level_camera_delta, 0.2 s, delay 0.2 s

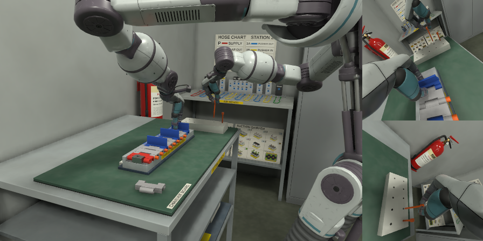R 176 260 1412, 30 93 23, -55 -2 84, 0, tips 20 44 153, 24 71 154, 9 54 84. L -13 337 1214, 2 100 4, -23 4 -97, 8, tips 21 -38 153, 23 -80 155, 9 -54 89. Base. Camera 424, 0 25 97, 100 -2 0

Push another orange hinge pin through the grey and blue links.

R502500462494518528500t502509497i501493498m500500496 L502469505500499500501t500502500i500500499m500500504 B500500500
